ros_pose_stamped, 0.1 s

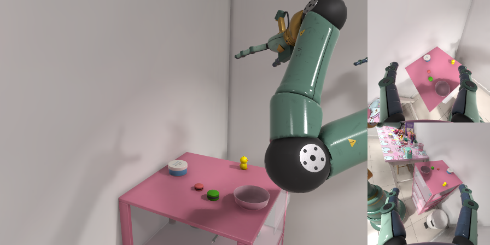R 375 -61 332, -15 90 -42, 90 29 31, 83, tips 0 -50 96, 0 49 97. L 269 361 382, 86 21 -46, 12 -97 -22, 83, tips 0 50 96, 0 -49 97. Camera -321 679 436, 93 -24 -28, -25 -97 -2
right_pose: {position: {x: 0.3747, y: -0.0613, z: 0.3318}, orientation: {x: -0.424, y: -0.726, z: -0.416, w: 0.345}}
right_gripper: {position: 0.0832}
right_thumb: {thumb_x: 0.0000, thumb_y: -0.0495, thumb_z: 0.0964}
right_index: {index_x: 0.0000, index_y: 0.0490, index_z: 0.0969}
left_pose: {position: {x: 0.2692, y: 0.3612, z: 0.3825}, orientation: {x: -0.855, y: 0.004, z: -0.503, w: 0.126}}
left_gripper: {position: 0.0832}
left_thumb: {thumb_x: 0.0000, thumb_y: 0.0497, thumb_z: 0.0964}
left_index: {index_x: 0.0000, index_y: -0.0494, index_z: 0.0967}

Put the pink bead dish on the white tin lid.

right_pose: {position: {x: 0.3754, y: -0.0609, z: 0.3081}, orientation: {x: -0.424, y: -0.727, z: -0.416, w: 0.345}}
left_pose: {position: {x: 0.2703, y: 0.3607, z: 0.3595}, orientation: {x: -0.855, y: 0.004, z: -0.503, w: 0.126}}
